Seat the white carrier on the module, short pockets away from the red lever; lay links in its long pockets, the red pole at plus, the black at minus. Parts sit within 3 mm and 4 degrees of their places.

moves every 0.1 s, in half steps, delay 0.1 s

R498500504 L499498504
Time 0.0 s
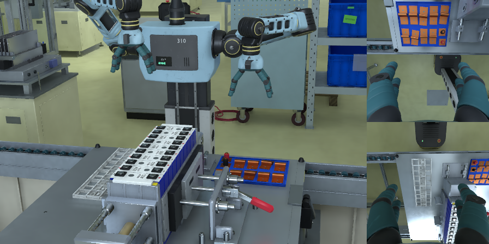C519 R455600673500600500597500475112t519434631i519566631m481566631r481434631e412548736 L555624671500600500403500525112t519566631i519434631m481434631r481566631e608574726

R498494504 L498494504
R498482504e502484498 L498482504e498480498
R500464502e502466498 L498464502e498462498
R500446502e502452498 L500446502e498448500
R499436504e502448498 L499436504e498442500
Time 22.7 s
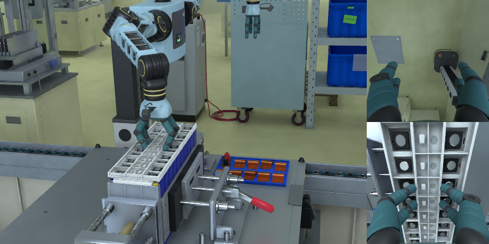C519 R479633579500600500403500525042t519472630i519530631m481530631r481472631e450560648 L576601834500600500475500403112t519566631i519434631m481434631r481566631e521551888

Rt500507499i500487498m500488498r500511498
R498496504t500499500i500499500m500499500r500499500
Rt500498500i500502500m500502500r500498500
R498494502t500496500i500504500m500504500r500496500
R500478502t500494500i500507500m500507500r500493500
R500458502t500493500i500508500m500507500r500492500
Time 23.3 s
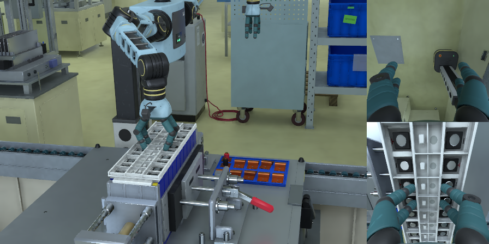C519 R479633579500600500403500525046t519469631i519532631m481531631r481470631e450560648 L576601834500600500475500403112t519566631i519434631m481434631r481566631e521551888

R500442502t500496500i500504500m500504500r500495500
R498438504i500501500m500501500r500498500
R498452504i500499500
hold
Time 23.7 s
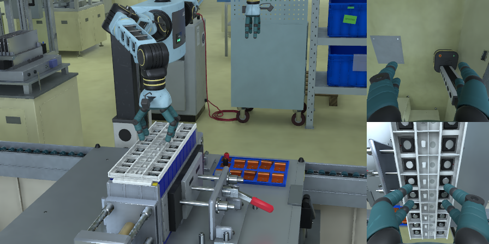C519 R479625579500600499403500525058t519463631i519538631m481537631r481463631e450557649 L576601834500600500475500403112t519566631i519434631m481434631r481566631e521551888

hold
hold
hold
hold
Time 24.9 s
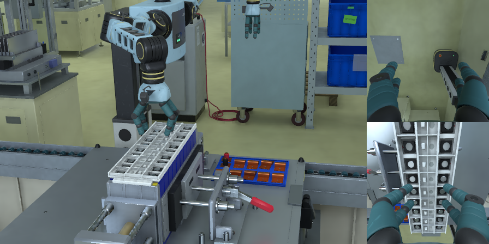C519 R479622579500600500403500525057t519463631i519537631m481537631r481463631e447563649 L576601834500600500475500403112t519566631i519434631m481434631r481566631e521551888

Re496530498
Re496528499
Re498528498
hold
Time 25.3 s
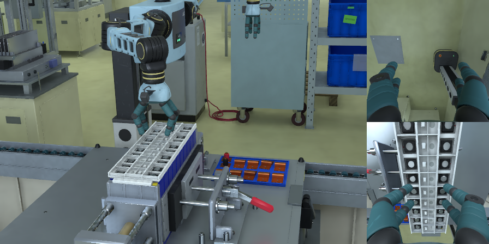C519 R479622579500600500403500525057t519463631i519537631m481537631r481463631e446568648 L576601834500600500475500403112t519566631i519434631m481434631r481566631e521551888

Re500524500
hold
Re502522498 Le500500500
hold
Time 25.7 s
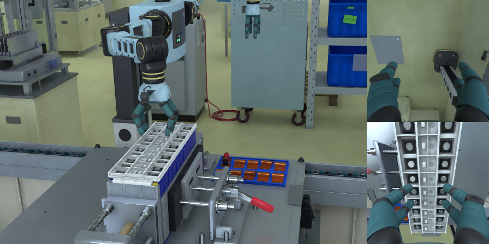C519 R479622579500600500403500525057t519463631i519537631m481537631r481463631e446572648 L576601834500600500475500403112t519566631i519434631m481434631r481566631e521551888

hold
hold
hold
R511492505500504498500t500503500i500498500m500498500r500502500
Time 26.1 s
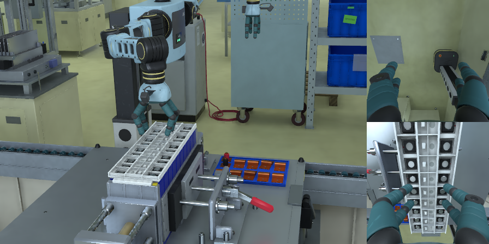C519 R479622579500600500403500525057t519463631i519537631m481537631r481463631e446573648 L576601834500600500475500403112t519566631i519434631m481434631r481566631e521551888

R529486510501512496500t500512500i500488500m500488500r500512500
R556494519503522492500t500512500
R577506526505532491500t500512500i500488500m500488500r500512500
R591516530507538489500t500504500i500495500m500495500r500505500
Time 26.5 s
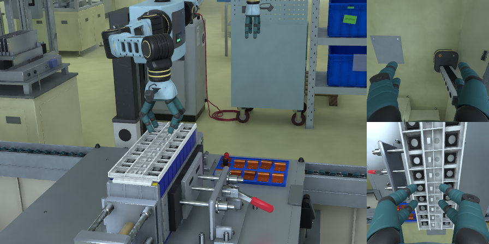C519 R485621581503600500406502533038t519474631i519528631m481528631r481472631e447573647 L576601834500600500475500403112t519566631i519434631m481434631r481566631e521551888

R597518529508542487500t500504499i500492498m500493498r500507498
R599518529508542485500t500504500i500495500m500495500r500504500
R599518529508542485500i500495500r500504500
R599520531508542485500m500497501r500503501
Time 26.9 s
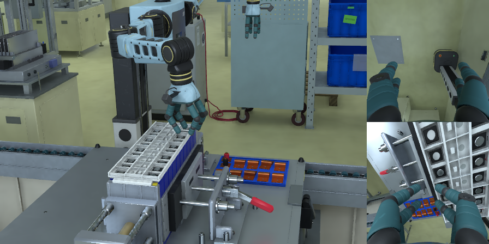C519 R503624585510599503417507555025t519480630i519520631m481521630r481479630e452573646 L576601834500600500475500403112t519566631i519434631m481434631r481566631e521551888

R601520531508542487500t500504499i500493498m500493498r500507498
R601520529508542487500t500501500i500499500m500499500r500501500
R599520529508542485500
R597522530506542485500r500498501
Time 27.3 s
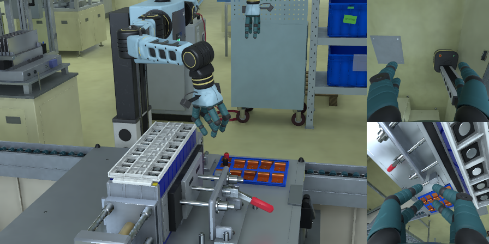C519 R521628590519598505434509575018t519483630i519517630m481517630r481483630e458574645 L576601834500600500475500403112t519566631i519434631m481434631r481566631e521551888

R590526534506542485500
R584530539506542485500
R575536546508542487500t500499500
R564542554508542487500
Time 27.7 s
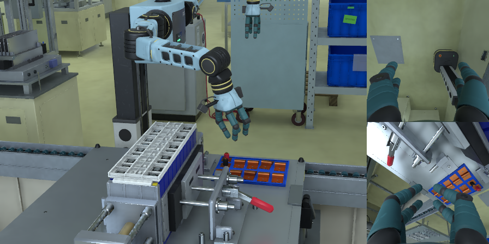C519 R537633596527596503456510589020t519482631i519518631m481519631r481481631e463574644 L576601834500600500475500403112t519566631i519434631m481434631r481566631e521551888

R553548559508542485500
R540554566506542485500
R529560572506542485500
R522566577508542487500
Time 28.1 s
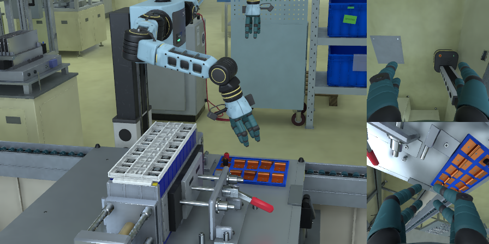C519 R546642606535594498481509598021t519481631i519518631m481519631r481481631e462576644 L576601835500600500475500403112t519566631i519434631m481434631r481566631e521551888

R518570581508542485500
R516570581508540485500
R516570579508540487500
R513568570508536487500
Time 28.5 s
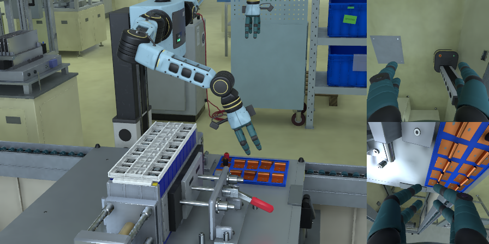C519 R550654619541591493507505600021t519481631i519518631m481519631r481481631e459576645 L576601835500600500475500403112t519566631i519434631m481434631r481566631e521551888

R511566560507532489500
R507564541505522491500
R503560527
R500550512
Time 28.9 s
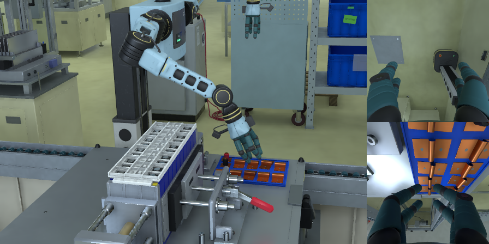C519 R552666628545589488524501597021t519481631i519518631m481519631r481481631e461579645 L576601835500600500475500403112t519566631i519434631m481434631r481566631e521551888

R499538506e525506497
R499522504
hold
hold
